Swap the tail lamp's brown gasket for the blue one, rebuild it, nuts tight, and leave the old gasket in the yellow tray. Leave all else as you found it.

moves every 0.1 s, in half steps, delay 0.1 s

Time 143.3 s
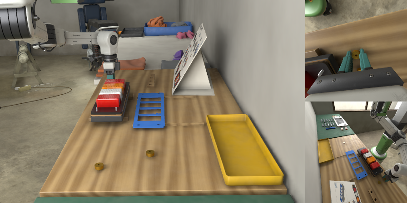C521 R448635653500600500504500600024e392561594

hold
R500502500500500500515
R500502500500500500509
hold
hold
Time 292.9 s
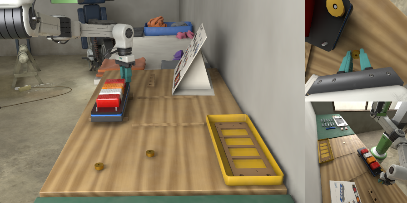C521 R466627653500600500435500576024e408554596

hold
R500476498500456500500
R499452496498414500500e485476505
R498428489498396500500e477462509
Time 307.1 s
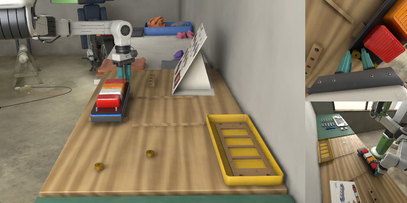C521 R466621633500600500451500413032e393553597

R500500500500428500500e500500500
R498498500500472500500
hold
hold
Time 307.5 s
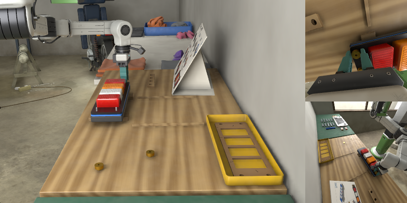C521 R466621633500600500492500400024e393553597

hold
R500500500500508500500
R500500500500550500500
R500500500500594500500
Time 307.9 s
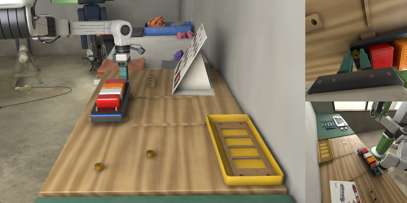C521 R466621633500600500486500401024e393553597

R500500500500616500500e501490502
R500500500502620500500
R500500500502622500500
R500500500500622500500e500494500
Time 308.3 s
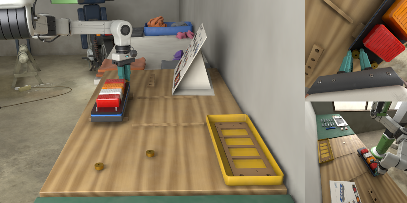C521 R466621633500600500417500444024e393552597

R500500500500622500500
R500500500500622498500e498490501
R498500500500622498500
R498500500500622498500
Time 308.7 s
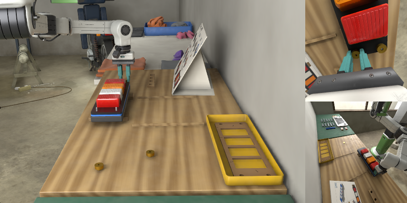C521 R466621633500600500408500540024e393550597

R498500500502622500500e500490502
R498500500502622500500
R498500500500622500500
R498500500500622500500e498496500
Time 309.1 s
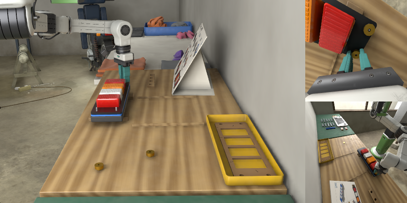C521 R466621633500600500463500593024e393549597

R498500500502622500500
R498500500502622500500e501490502
R498500500502622500500
R498500500502622500500
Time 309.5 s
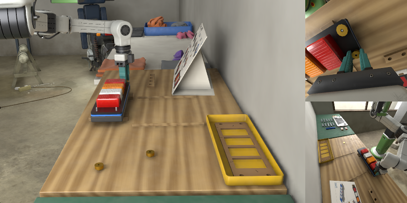C521 R466621633500600500549500587024e393548598

R498498500500622500500e498498500
R498498500500622500500
R498498500500622500500e501490502
R500498500500622498500
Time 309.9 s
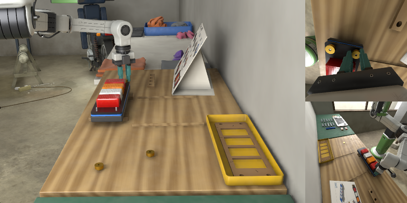C521 R466621633500600500599500517024e393547598

R500498500500622498500
R500498500500614498515e496498499
R500498500500572498508
hold
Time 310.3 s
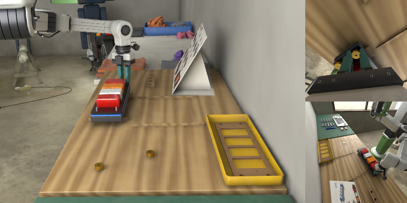C521 R466621633499600500577500436024e394547598

R500498500500504498500
hold
hold
R500500500500492500500
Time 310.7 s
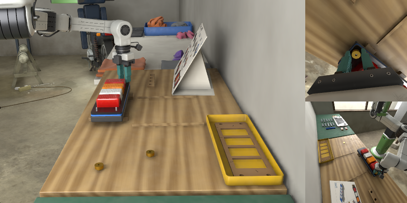C521 R466621633500600500576500435032e393547598

R500500500500450500500
R500500500500406500500e500500500
R498500500500384500500
R500498500500378500500e500500500
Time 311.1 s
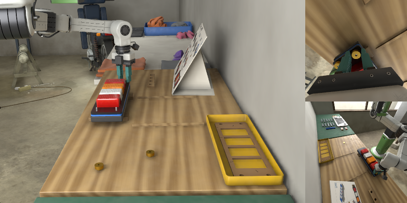C521 R466621633500600500597500475032e393547598

R500500498498378500500
R500500498498378500500e502502500
R498500500500378500500
R500498500500378502500
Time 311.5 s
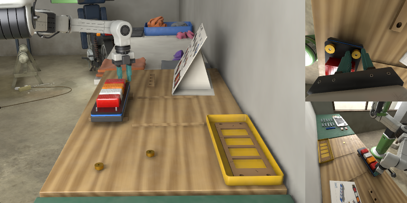C521 R466621633500600500580500560032e393548598

R500500500498378500500e502502500
R500500500500378500500
R498498500500378500500
R500498498500378500500e502502500
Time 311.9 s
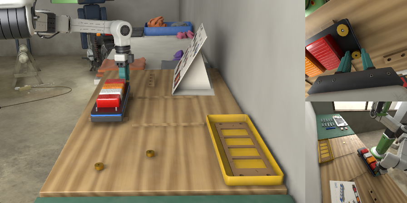C521 R466621633500600500504500600032e393549597

R500500500498378500500
R500500500498380500500
R500502500498378500500e499508498
R500498500500378500500
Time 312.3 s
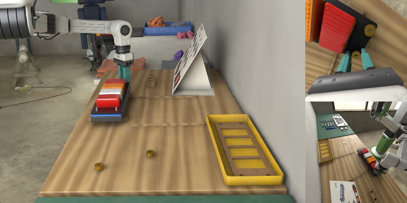C521 R466621633500600500425500566032e393550597

R500498500500378502500e504500501
R500500500498378500500
R500500500500378500500
R498500500500378500500e497508497
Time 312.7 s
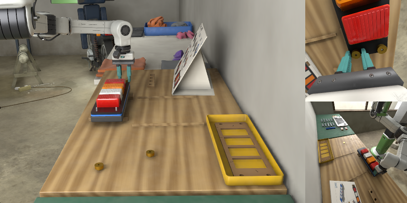C521 R466621633500600500401500483032e393552597

R500500498500380500500
R500498500498378500500e502502500
R500498500498378500500
R500498500500386500468
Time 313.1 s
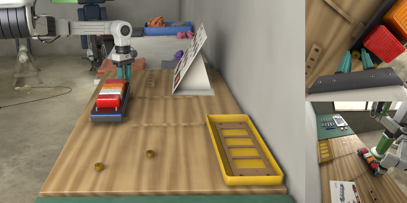C521 R466621633500600500451500413032e393553597

R500500498500428500500
R500500500500472500500
hold
hold
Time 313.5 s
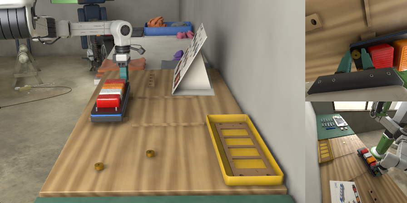C521 R466621633500600500492500400032e393554596

hold
hold
hold
hold
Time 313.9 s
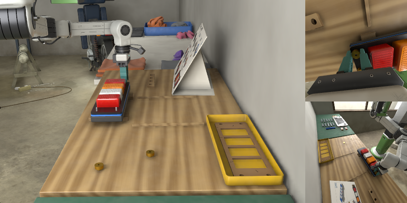C521 R466621633500600500492500400025e393554596

hold
R500500500500550500500e501488502
R500500500502600500500
R500500500502620500500
R500500500500622500500e501490502
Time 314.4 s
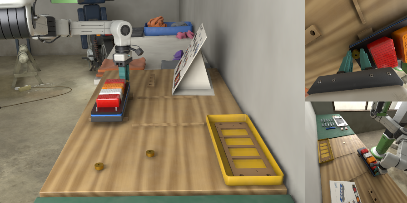C521 R466621633500600500449500414025e393553597

R500500500500622500500
R500500500500622498500
R500500500500622498500e500490502
R500500500502622499500
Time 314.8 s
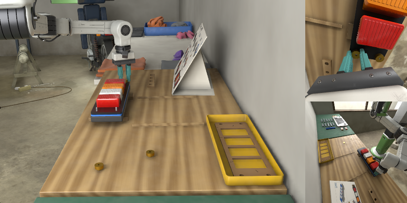C521 R466621633500600500401500486025e393551597

R498500500502622499500
R498500500500622500500
R498500500500622500500e501490502
R498500500500622500500
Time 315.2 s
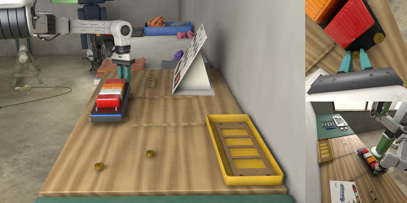C521 R466621633500600500435500576025e393549597

R498498500500622500500
R498498500500620500500e498498500
R498498500502620500500
R498498500502622500500e500490502
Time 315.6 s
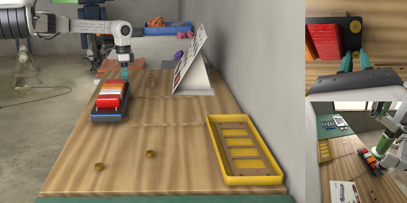C521 R466621633500600500506500600025e393549597

R498498500502622500500
R498498500502622500500e501490502
R498498500500622500500
R498498500500622498500
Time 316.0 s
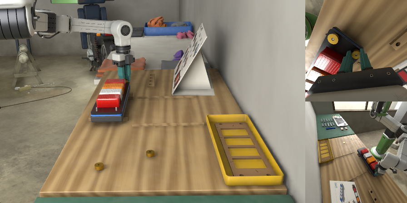C521 R466621633500600500582500558025e393547598

R498498500500622498500e500494502
R500498500500622498500
R500498500502622499500
R500498500500614498514e496498499
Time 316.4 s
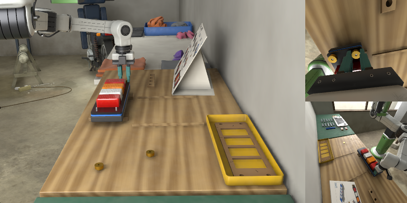C521 R466621633500600500596500473025e393547598

R500498500500572500507
R500498500500528500500
hold
R500500500500492500500
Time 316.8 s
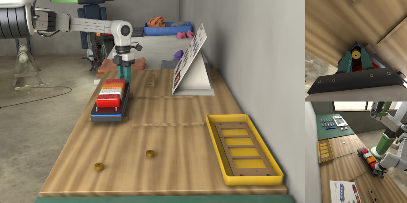C521 R466621633500600500576500434032e393546598

R500500500500450500500
R500500500500404500500e498500500
R498500500500382500500
R500498500500378500500
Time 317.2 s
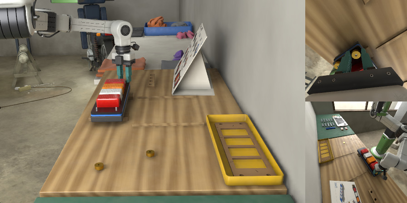C521 R466621633500600500597500475032e393547598

R500500500500378500500e500502500
R500500500500378500500
R500500500500378500500e500500500
R499500498498378500500
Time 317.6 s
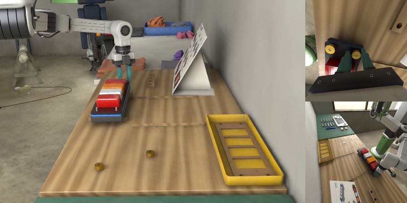C521 R466621633500600500580500560032e393548598

R498498500498380500500
R500500500500380500500e502500500
R500500500500378500500
R500500498500378500500
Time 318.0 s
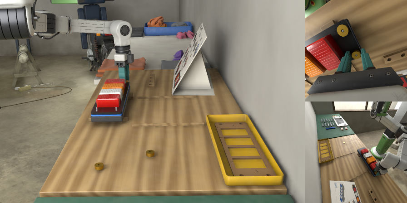C521 R466621633500600500505500600032e393548597

R500500500498378500500e499508498
R500500498498378500500
R500498500500378500500e502502500
R500498500500378502500
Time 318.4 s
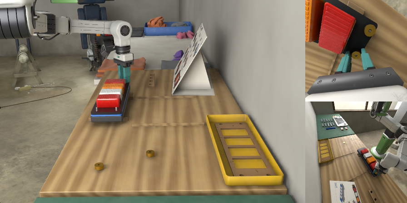C521 R466621633500600500425500566032e393550597

R500498500498378500500e502504500
R500500500498378500500
R498500500500378500500
R500500498500378500500e500502500
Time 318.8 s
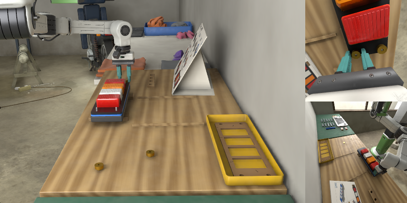C521 R466621633500600500401500483032e393552597

R500500500500378500500
R500498500500380500500
R500500500500380500500e499510498
R500500500500386500468
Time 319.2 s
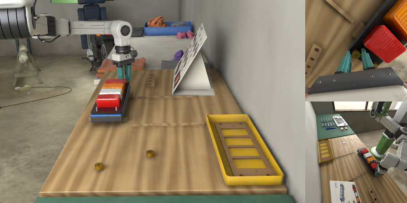C521 R466621633500600500450500413032e393553597

R500498500500426500500
hold
hold
hold
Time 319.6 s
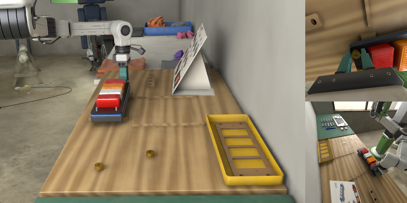C521 R466621633500600500492500400024e393554596

hold
R500500500500508500500
R500500500500548500500e501490502
R500500500500594500500
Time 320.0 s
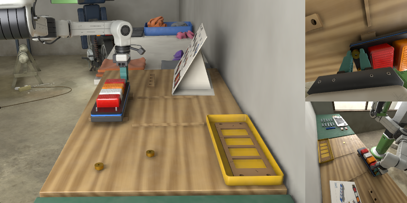C521 R466621633500600500486500401024e393553597

R500500500500618500500
R500500500500622500500e501490502
R500500500500622500500
R500500500500622500500
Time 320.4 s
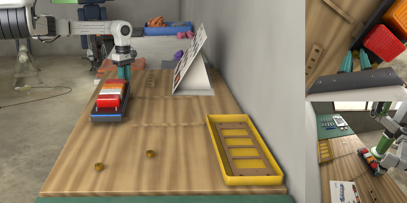C521 R466621633500600500417500445024e393551597

R500500500500622500500e500496500
R500500500500622500500
R498500500500622500500e500488502
R498500500500622500500
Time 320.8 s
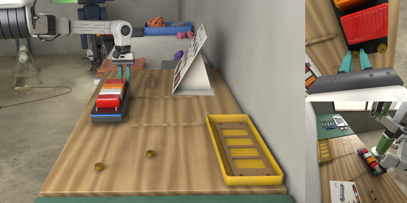C521 R466621633500600500405500530024e393550597

R498500500502622500500
R498500500502620499500e498494501
R498500500500620500500
R498500500500622500500
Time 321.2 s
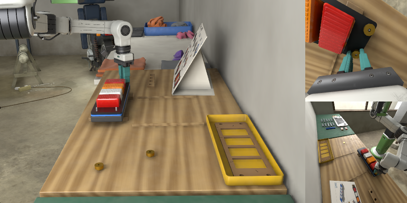C521 R466621633500600500463500593024e393549597

R498500500500622500500e501492502
R498500500502622500500
R498500500502622500500
R498500500502622500500e498496500
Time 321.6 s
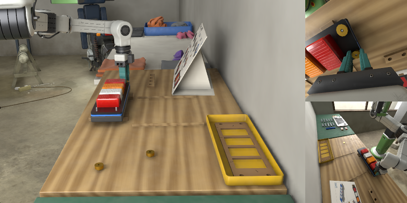C521 R466621633500600500549500587024e393548598

R498500500502622500500
R498500500500622500500e498492500
R500500500500622500500
R500500500500624500500
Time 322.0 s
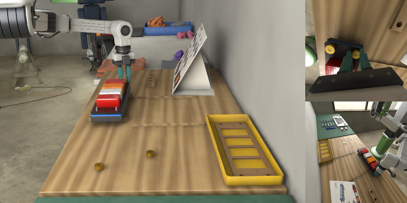C521 R466621633500600500600500507024e393547598

R500500500500624498500e500492502
R500498500500618498500
R500498500502576500500
R498498500500530500500
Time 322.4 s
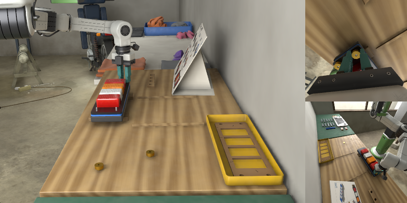C521 R466621633500600500580500440024e393546598

hold
R500498500500502500500
hold
R500498500500502500515
R500498500500502500509
hold
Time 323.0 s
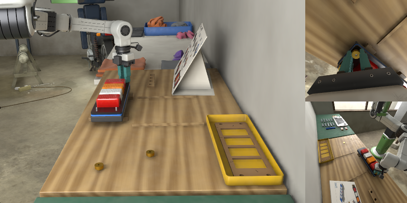C521 R466621633500600500576500435024e393546598

hold
R500500500500500500500
hold
hold
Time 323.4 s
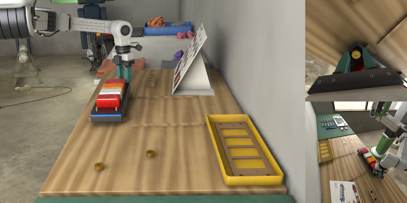C521 R466621633500600500576500435033e393546598

hold
R499484498500498500500
R499458498500496500500
R505440495500494500500
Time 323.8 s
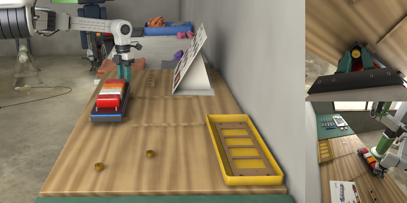C521 R466617633500600500577500436033e393544598

R513438489500494500500
R531452466500494500503
R551466440500494500500e526476504
R566482421500494500500e538480503
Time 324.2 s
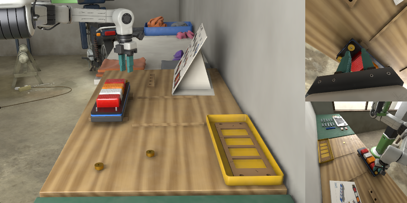C521 R474607624500600501580500440033e395539599

R570492412
R567496409498494500500
R562502404498494500500
R556498402500494500500
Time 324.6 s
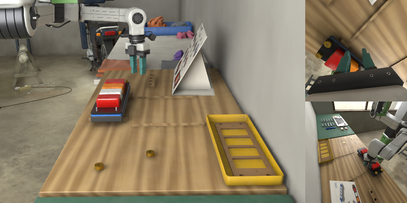C521 R487606607500600500582500443036e405538599

R553500399500494500500e552494496
R549500397500494500500
R543498395500494500500
R538498392498494500500
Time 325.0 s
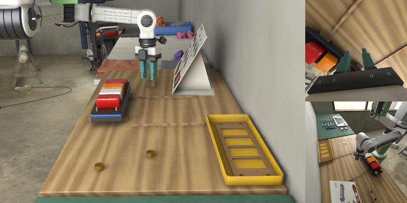C521 R497606585500600501585500447036e416538597

R530500390498494500500e552518488
R524500389500494502500e551532485
R520500388500494500500e554532482
R514500388500494500500e554528480
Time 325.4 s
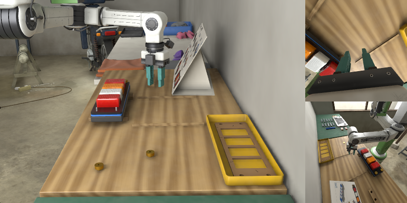C521 R503606562500600501587500451036e427543594

R508500387500496500500e556518478
R502500387498496500500
R494500388498494500500
R487498388500494502500
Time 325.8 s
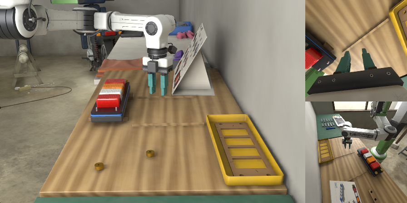C521 R503606535500600500589500455036e439547590

R482498387500494502500e561504467
R475500389500494500500
R468500392500494500500
R462500392500494500500
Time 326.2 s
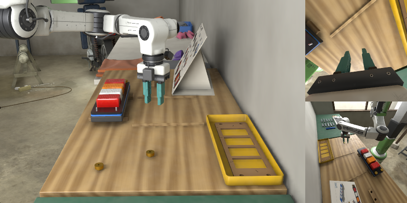C521 R498606515500600501591500458036e451548582

R455500395498494500500
R448500399498494501500e554510453
R441498404500494502500
R433500408500494500500
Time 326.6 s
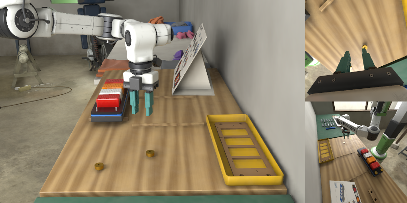C521 R488606493500600500593500462036e464551572

R426506413500494500500
R422518422500494500500
R420534430500494502500
R424552441500494502500
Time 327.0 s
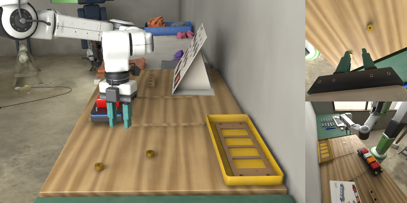C521 R472610476500600500594500466036e473557558

R431570453500494500500
R448576469500494500500
R467572482e492544484
R485552492498496500500e491526496
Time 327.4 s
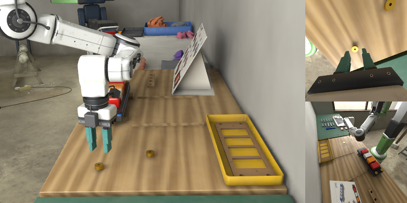C521 R461625469500600501595500470036e474569550

R494524499
hold
hold
hold
R502516500
